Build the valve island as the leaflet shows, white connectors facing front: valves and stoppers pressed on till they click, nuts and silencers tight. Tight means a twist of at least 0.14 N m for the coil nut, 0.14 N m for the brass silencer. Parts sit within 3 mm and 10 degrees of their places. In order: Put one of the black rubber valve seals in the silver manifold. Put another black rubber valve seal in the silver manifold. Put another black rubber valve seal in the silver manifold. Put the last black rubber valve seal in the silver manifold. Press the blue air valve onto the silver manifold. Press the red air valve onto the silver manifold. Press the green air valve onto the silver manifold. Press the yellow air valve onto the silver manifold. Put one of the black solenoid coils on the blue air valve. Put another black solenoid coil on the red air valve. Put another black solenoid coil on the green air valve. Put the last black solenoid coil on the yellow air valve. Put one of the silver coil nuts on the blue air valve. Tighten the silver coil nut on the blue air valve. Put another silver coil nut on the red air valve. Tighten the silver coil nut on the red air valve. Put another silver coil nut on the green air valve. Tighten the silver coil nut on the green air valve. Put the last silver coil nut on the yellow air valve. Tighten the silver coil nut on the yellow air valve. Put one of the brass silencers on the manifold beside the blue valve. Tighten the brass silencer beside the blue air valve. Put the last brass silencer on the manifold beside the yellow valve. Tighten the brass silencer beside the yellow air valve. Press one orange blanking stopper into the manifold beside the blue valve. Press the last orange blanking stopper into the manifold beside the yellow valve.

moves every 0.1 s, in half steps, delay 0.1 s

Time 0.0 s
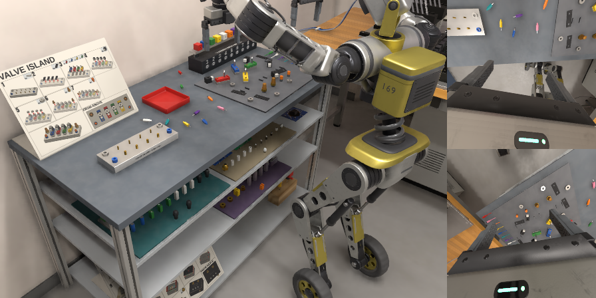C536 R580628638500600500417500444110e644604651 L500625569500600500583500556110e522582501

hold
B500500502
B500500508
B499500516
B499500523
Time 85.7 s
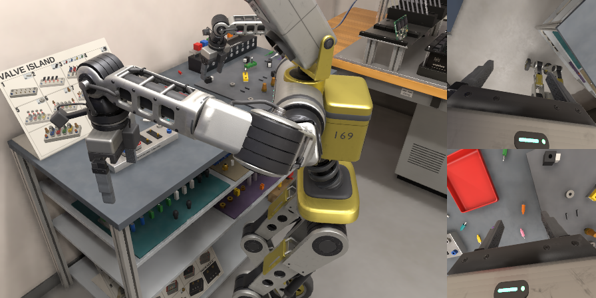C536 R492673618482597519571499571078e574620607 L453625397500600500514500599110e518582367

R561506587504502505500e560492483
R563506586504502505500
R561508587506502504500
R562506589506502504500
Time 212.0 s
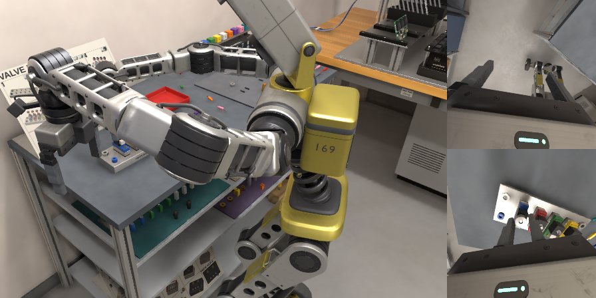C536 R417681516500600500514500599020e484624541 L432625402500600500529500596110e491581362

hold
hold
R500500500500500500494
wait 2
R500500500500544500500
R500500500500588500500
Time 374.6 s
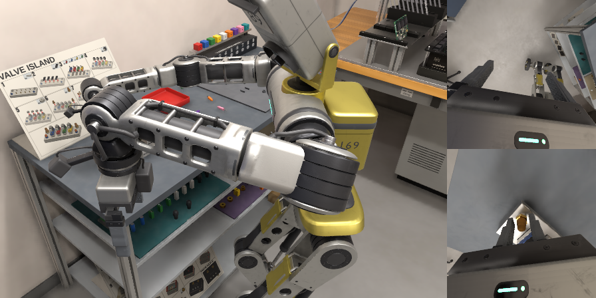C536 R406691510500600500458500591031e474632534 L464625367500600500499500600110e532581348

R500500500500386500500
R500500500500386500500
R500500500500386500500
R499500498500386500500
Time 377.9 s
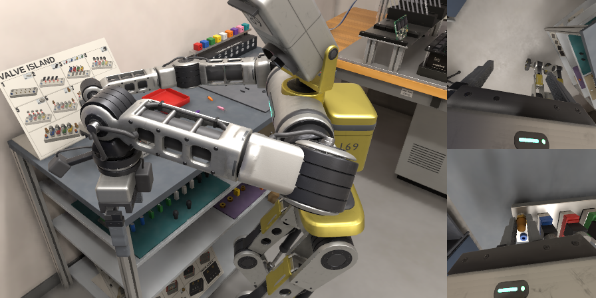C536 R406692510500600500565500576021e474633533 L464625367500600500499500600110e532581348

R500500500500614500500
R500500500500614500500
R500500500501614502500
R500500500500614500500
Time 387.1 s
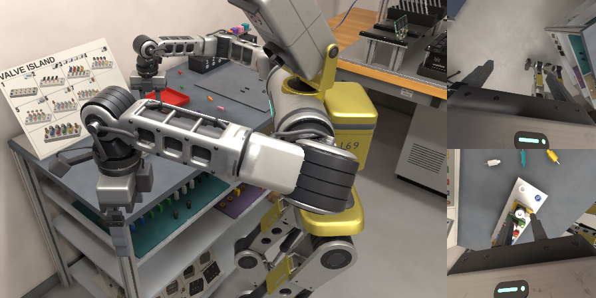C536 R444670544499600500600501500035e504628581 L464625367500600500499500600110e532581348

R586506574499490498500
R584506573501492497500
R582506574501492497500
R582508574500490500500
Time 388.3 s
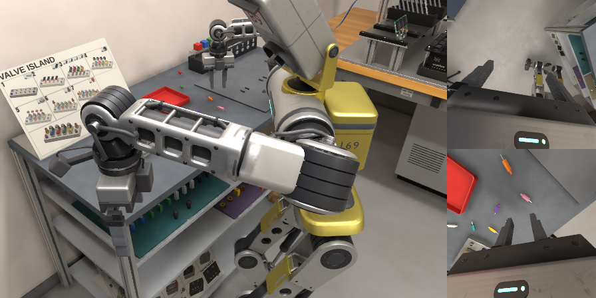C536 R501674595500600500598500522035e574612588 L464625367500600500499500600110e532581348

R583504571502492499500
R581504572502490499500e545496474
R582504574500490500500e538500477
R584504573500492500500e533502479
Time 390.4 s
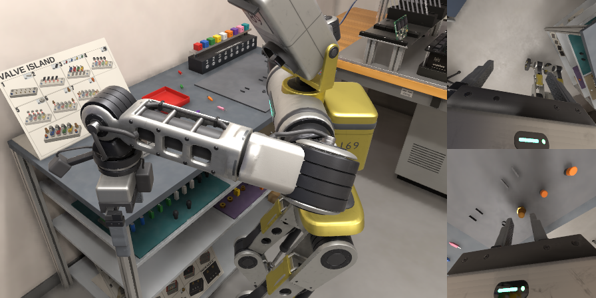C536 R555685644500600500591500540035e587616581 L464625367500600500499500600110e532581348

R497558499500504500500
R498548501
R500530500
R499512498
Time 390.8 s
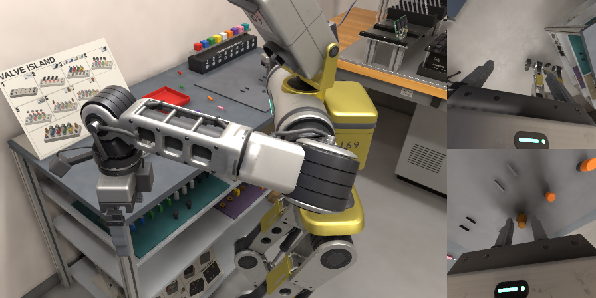C536 R555696644500600500593500537035e586620582 L464625367500600500499500600110e532581348

hold
R500500500
hold
R500500500500500500480
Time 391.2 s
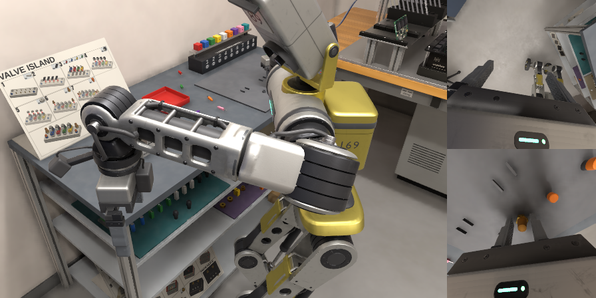C536 R555697644500600500593500537035e586621582 L464625367500600500499500600110e532581348

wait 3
R500500500
hold
hold
R500480500
R497458499500498500500
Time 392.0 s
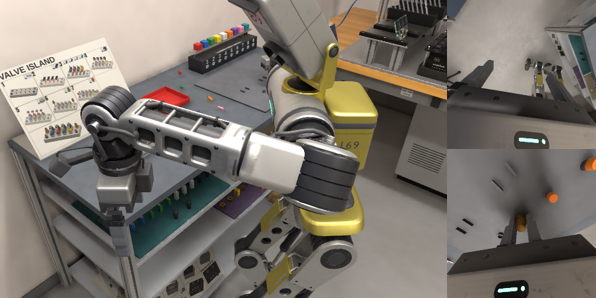C536 R555697644500600500593500537021e586621582 L464625367500600500499500600110e532581348

R483440486500482500500
R466436471500460500500e513478490
R448454459500440500500e511488491
R439478450500428500500
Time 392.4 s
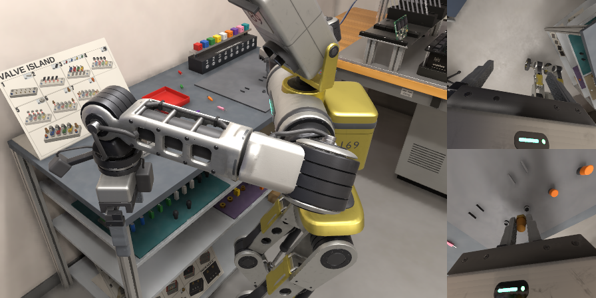C536 R551685641500600500586500551021e588616580 L464625367500600500499500600110e532581348

R436490447500424500500
R434490448498422501500
R434492448498422501500e492502506
R433494446500422500500e487508510
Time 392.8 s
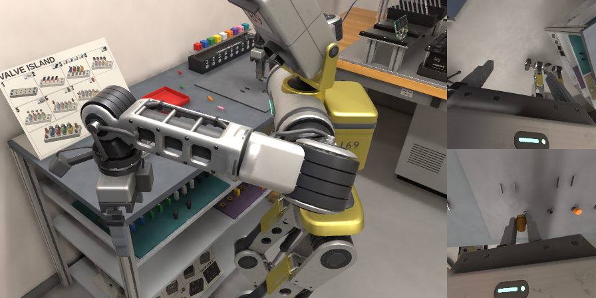C536 R537682629500600500544500590021e589614580 L464625367500600500499500600110e532581348

R431494445500422500500e483504512
R431492445498424501500e475504517
R433492446498424501500e471506519
R436492447500422500500e470502517
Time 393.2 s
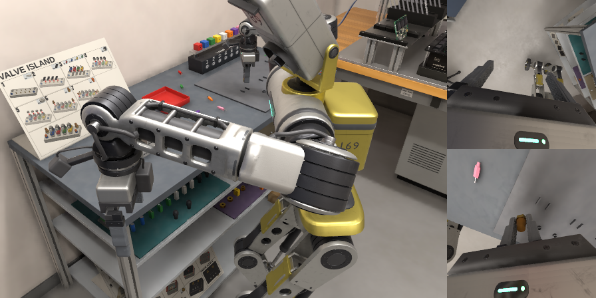C536 R522680617500600500486500599021e585615583 L464625367500600500499500600110e532581348

R435492445500422500500e467504519
R433490446500422500500e463508520
R432488449500422500500e451508523
R430488449500424500500e447510523
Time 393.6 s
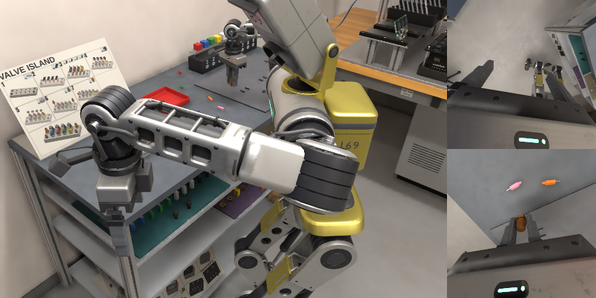C536 R506678603500600500426500568021e575616588 L464625367500600500499500600110e532581348

R433490450500424500500
R435490450500422500500
R434492448500422500500
R431494447498422501500
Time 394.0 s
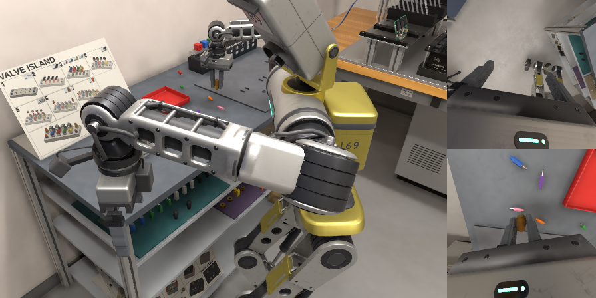C536 R493676593500600501402500522021e565618591 L464625367500600500499500600110e532581348

R431490447498422501500
R434488448500424500500
R434488448500424500500
R431490447500422500500
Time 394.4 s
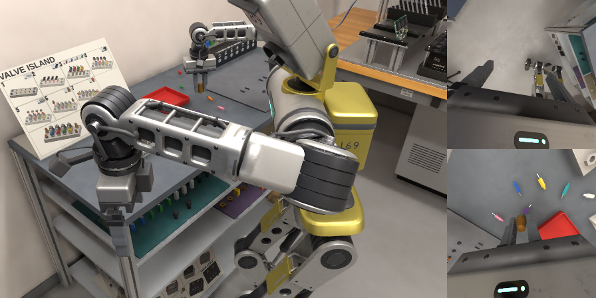C536 R476673579500600500410500456021e545621594 L464625367500600500499500600110e532581348

R431490447501422502500
R434490448501422502500
R434490448500422500500e419506485
R432490449500422500500e420500480
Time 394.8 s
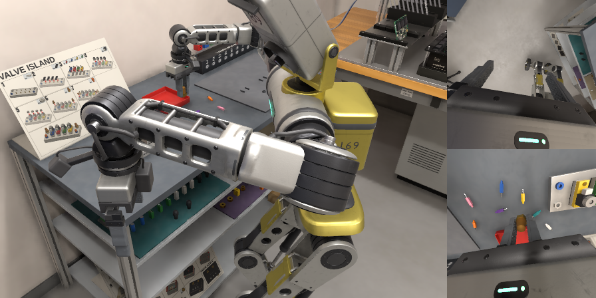C536 R463671569500600500445500417021e531624592 L464625367500600500499500600110e532581348

R432490449501422502500
R435492450501426502500
R449502457500438500500
R465514469500456500500
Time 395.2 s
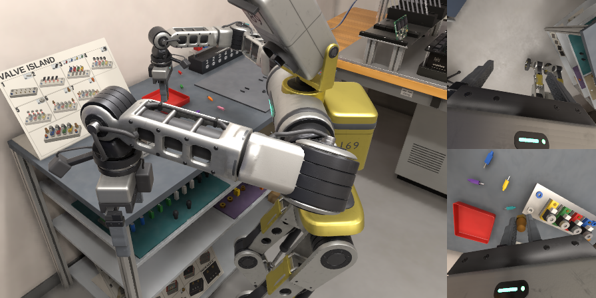C536 R448669557500600500500500400021e514624586 L464625367500600500499500600110e532581348

R483522486501478502500
R494522496
R500514500
R503504501500500500500
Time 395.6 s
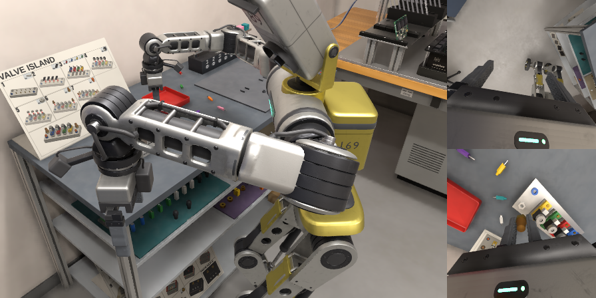C536 R444673553499600500521500402021e509626584 L464625367500600500499500600110e532581348

hold
hold
R499516498
R501536497
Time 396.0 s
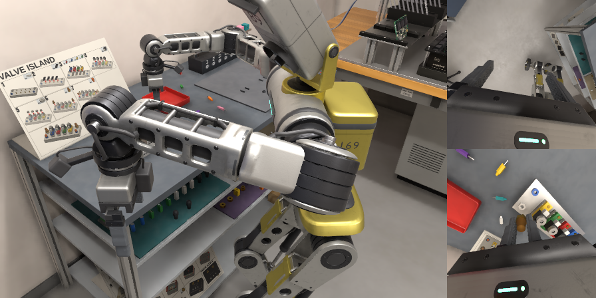C536 R444674553499600500521500402021e509626584 L464625367500600500499500600110e532581348

R501548497
R501552497
R500550500
R500546500
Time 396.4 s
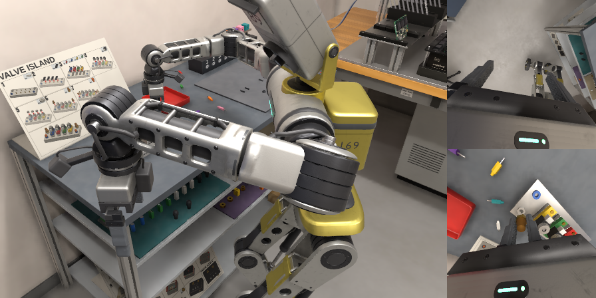C536 R444684552500600500521501402021e509629584 L464625367500600500499500600110e532581348

R500534500
R500520500500508500500
R500508500500548500500
R501502497498592501500
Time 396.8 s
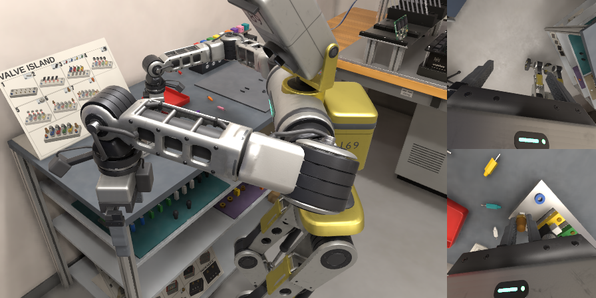C536 R444691553499600501514501401021e509631583 L464625367500600500499500600110e532581348

R501502497498612501500
R501502497498616501500e500498500
R501504497497616499500
R499504498498616501500
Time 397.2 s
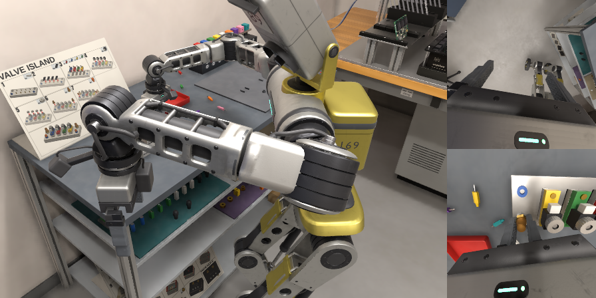C536 R444691553499600501445500417021e509631583 L464625367500600500499500600110e532581348

R499504498498616501500
R499504498498616501500
R499504498498616501500
R499504498498616501500
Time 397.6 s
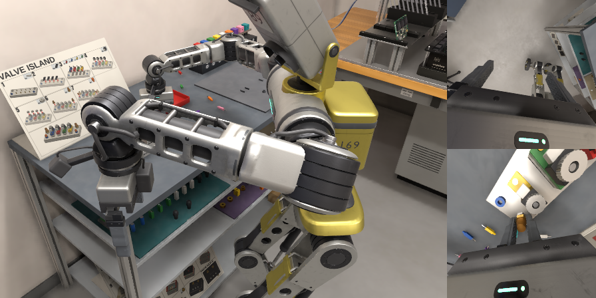C536 R444691553500600500400500501021e509632583 L464625367500600500499500600110e532581348

R499504498498616501500e501496502
R499504498500616500500
R499504498500616500500
R499504498498616501500
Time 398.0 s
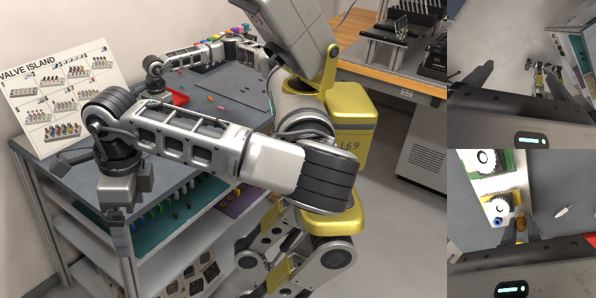C536 R444691553500600500429500570021e509632583 L464625367500600500499500600110e532581348

R498504501500616500500
R498504501500618500500
R498504501501618502500
R500504500500616500500
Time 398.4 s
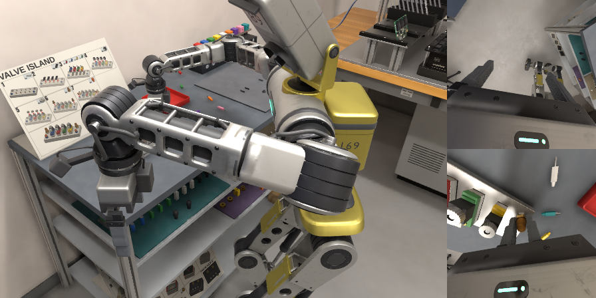C536 R444691553500600500509500600021e510633583 L464625367500600500499500600110e532581348

R500504500500616500500
R500502500500616500500
R500502500500616500500e500498500
R500502500500616500500
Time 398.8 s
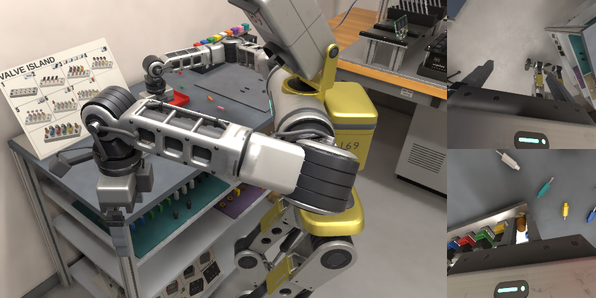C536 R444691553500600500588500547021e510634583 L464625367500600500499500600110e532581348

R500502500500616500500
R500502500500616500500
R500502500500616500500
R500502500500608500500
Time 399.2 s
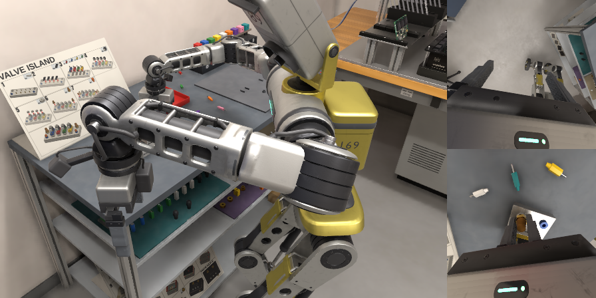C536 R444691553500600500596500471021e510634583 L464625367500600500499500600110e532581348

R500502500500566500500
R500502500500524500500
R500502500500504500500
hold
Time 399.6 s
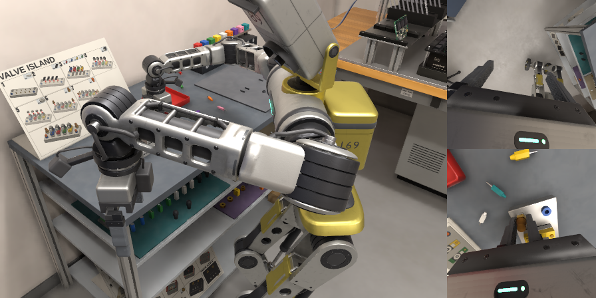C536 R444691552500600500569500427021e510635583 L464625367500600500499500600110e532581348

R502502499500498500514
R502502499500498500510
hold
hold
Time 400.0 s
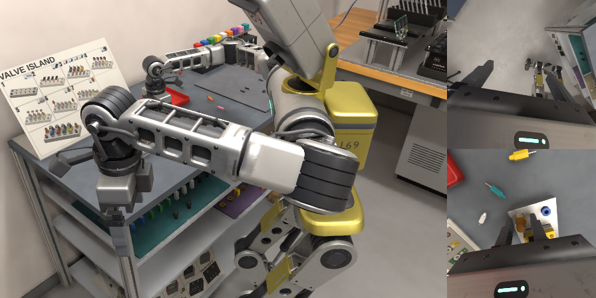C536 R444692552500600500569500427031e510635583 L464625367500600500499500600110e532581348

R498500501500492500500
R499500503500452500500
R500500500500408500500e501492502
R500498500500390500500
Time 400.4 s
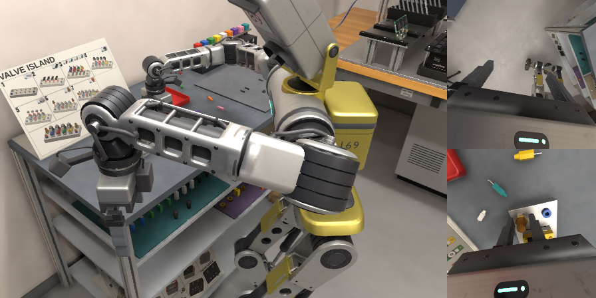C536 R444692553500600500579500439031e510635583 L464625367500600500499500600110e532581348

R500498500500386500500
R500500500500386500500
R499500498500386500500
R499500498500386500500
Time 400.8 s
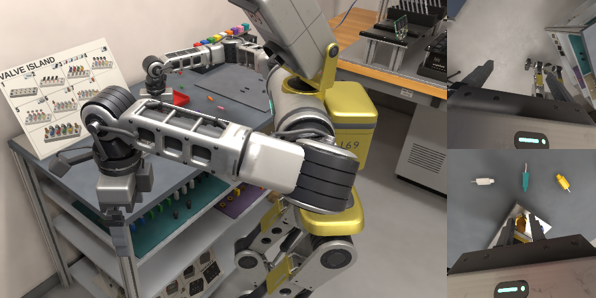C536 R444692553500600500595500531031e510634583 L464625367500600500499500600110e532581348

R500500500500386500500
R500498500500386500500
R500498500500386500500e501492502
R500500500500386500500
